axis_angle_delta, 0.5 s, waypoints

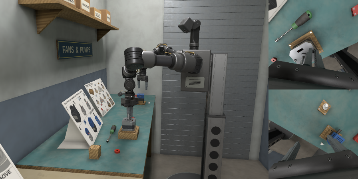R 483 -391 986, 1 0 -100, 78 -62 1, 94. L 450 275 920, 0 0 -100, -63 -77 0, 9. Base. Camera 144 1563 1344, 21 -96 -19, -98 -21 0

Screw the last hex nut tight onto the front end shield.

right position: 0.0 0.0 0.0
left position: 0.0 -0.1 -0.1; rotation: 0.00 0.00 -1.00 64.4; gripper: 0.0
base: 0.0 0.0 0.0
